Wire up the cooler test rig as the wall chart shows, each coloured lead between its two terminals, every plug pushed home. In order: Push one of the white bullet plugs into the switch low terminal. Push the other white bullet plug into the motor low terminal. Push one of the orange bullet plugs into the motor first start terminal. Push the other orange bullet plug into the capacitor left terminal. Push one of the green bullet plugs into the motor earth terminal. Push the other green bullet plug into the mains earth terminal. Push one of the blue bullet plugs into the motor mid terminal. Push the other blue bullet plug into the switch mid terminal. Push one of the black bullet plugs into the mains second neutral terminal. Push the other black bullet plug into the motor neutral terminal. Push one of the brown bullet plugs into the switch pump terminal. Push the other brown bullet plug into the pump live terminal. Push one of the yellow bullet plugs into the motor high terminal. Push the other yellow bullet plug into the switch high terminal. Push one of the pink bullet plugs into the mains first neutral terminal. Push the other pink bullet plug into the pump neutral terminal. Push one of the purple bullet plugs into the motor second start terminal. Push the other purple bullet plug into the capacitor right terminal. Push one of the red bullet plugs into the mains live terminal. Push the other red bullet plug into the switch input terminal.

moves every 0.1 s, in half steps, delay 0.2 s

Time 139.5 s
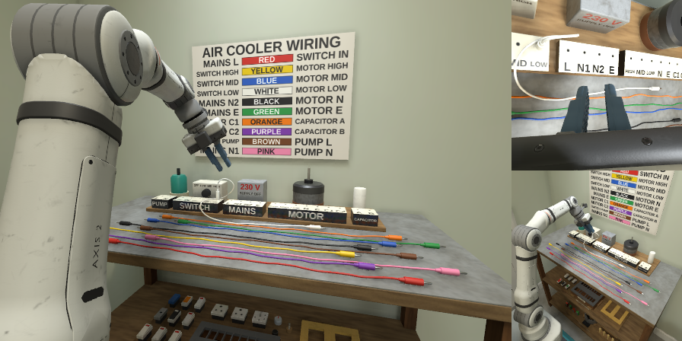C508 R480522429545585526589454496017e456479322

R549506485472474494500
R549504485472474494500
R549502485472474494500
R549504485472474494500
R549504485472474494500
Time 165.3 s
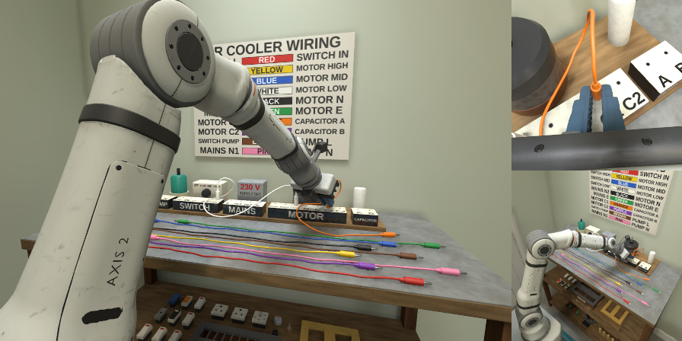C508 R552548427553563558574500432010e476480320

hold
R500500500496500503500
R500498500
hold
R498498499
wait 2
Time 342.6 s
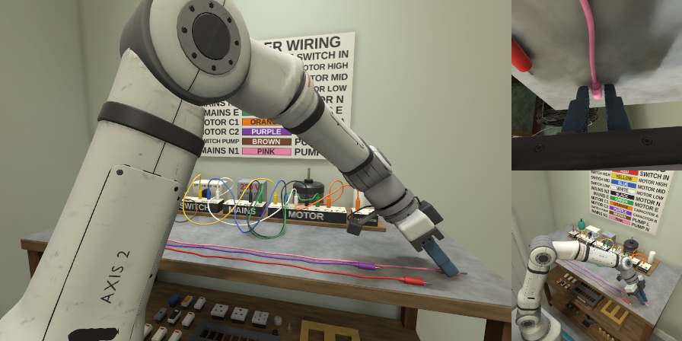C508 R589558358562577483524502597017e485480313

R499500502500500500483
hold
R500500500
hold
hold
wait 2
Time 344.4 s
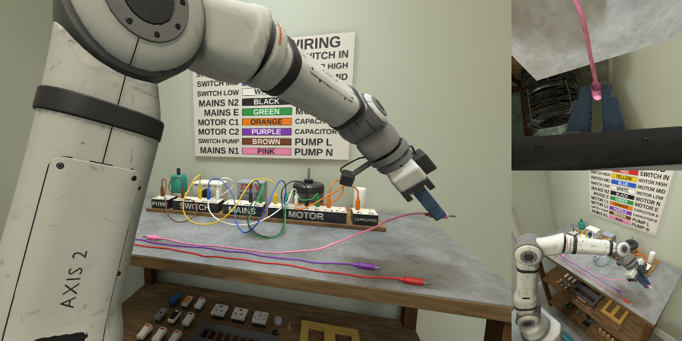C508 R586533366568574504523474594010e475476305

R441452568539498491500
R434462569539500491500
R428476572538500493500
R423486572539500496500
R424494571540500501500
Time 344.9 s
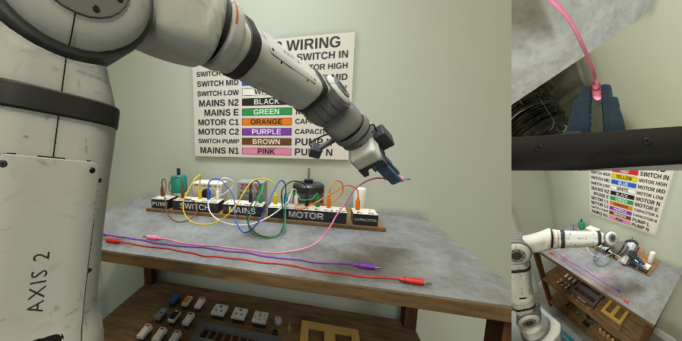C508 R573520383573562527520442579010e466474299

R426498567539500507500
R431500561536502513500
R435500554536502517500
R438502549533504522500
R440500545530504525500
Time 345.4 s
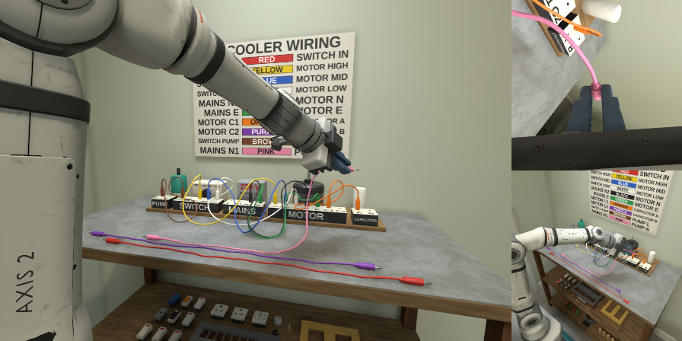C508 R554518400573551546522420555010e461474297

R438500544526506527500
R435500540524506531500
R434500540521504534500
R434500540518502534500
R431500540515502535500
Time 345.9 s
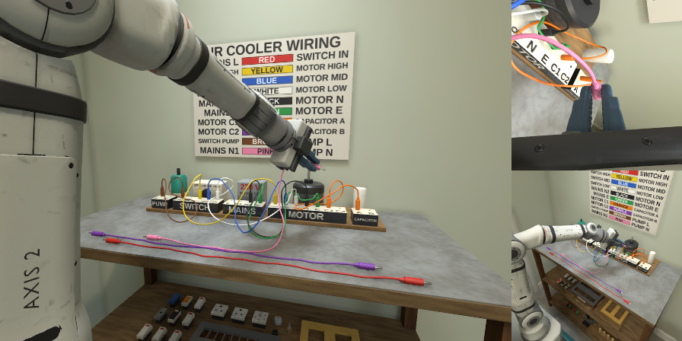C508 R537518412564553556543415531010e460474297

R427500540512502538500
R427498540511500540500
R427500540509498539500
R428500541510500537500
R433500541510502537500
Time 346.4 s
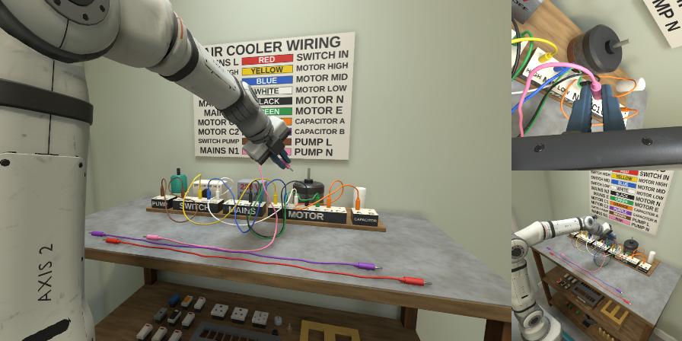C508 R519519422546563562569431520010e461474299

R438498540512506538500
R442498537512508538500
R447500535510510537500
R455500533511510535500
R462500529513512536500
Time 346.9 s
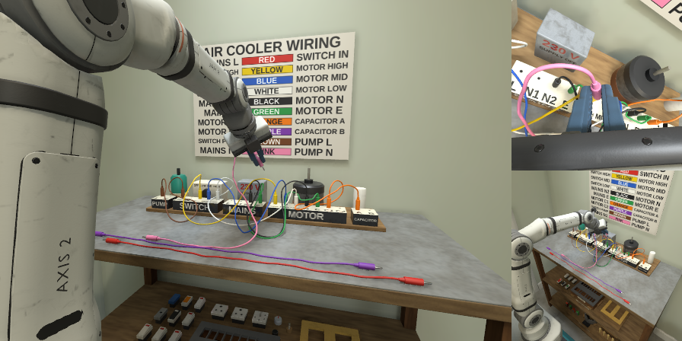C508 R502518432526569567589456511010e461474304

R464500529513512534500
R468504526514514533500
R472512523515516531500
R479538518514520525500
R487564511510524519500
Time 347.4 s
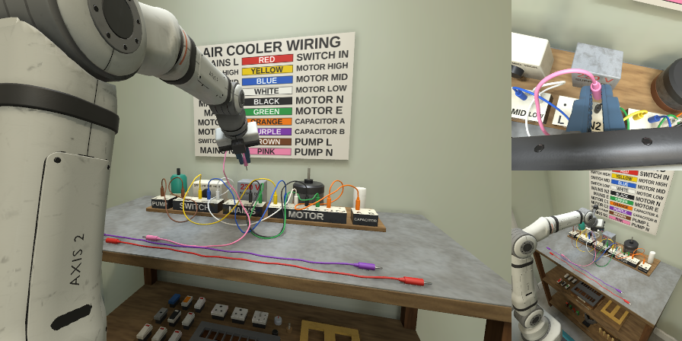C508 R492519440512568573599485497010e462475309

R493582505504518509500
R499580502501510503500
R502570501
R500552500
R498530499
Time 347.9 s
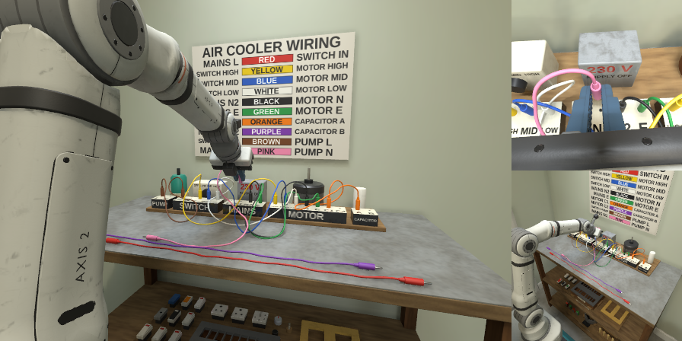C508 R488535443515564575598499481010e461476311

hold
hold
hold
R501500498
R502504496
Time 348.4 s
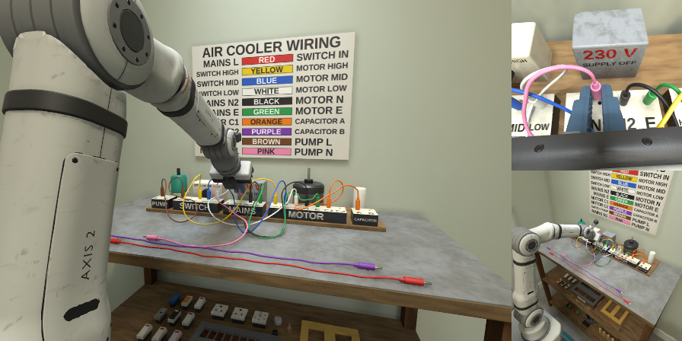C508 R488542443515564575598499481010e462476313

R503508495
R502512496
R501512498
R500512500
R500512500
R500514500
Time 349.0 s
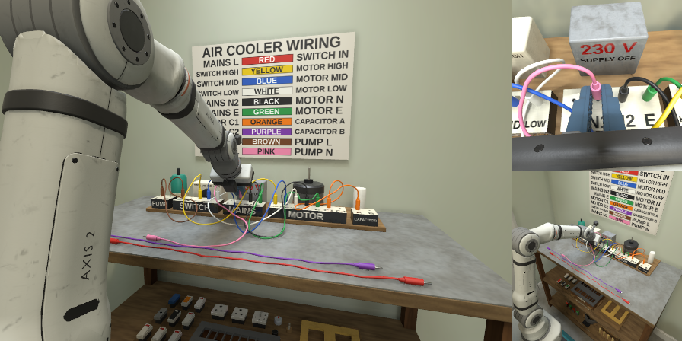C508 R489544443515564575598499481010e462476313

R500516500
R502516501
R502520501
R502522501
R502524501
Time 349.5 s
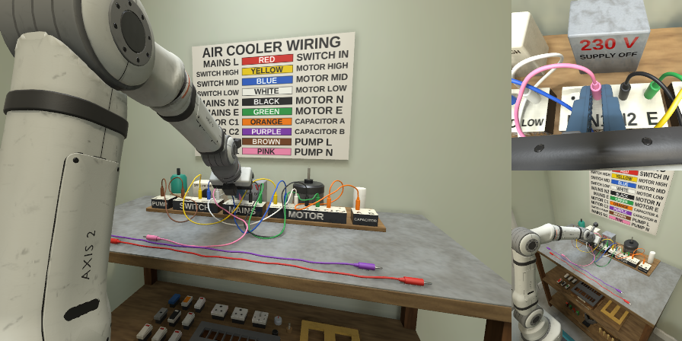C508 R488546443515563576598499481010e462476314

R502522501497500501500
R502528501
R501502503498500499500
R502502501496500500500
hold
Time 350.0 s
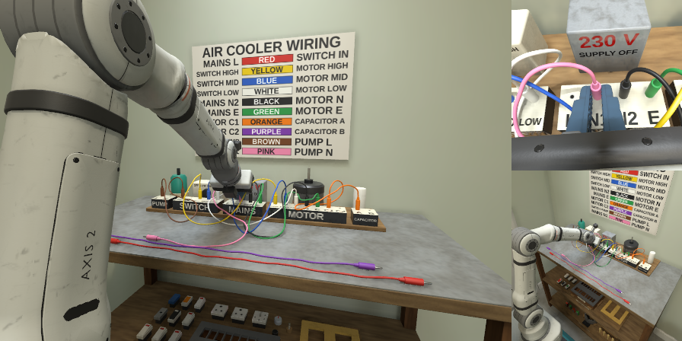C508 R489547443515562577598500481010e462476314

hold
hold
hold
R500500500497500501500
R500498500
hold
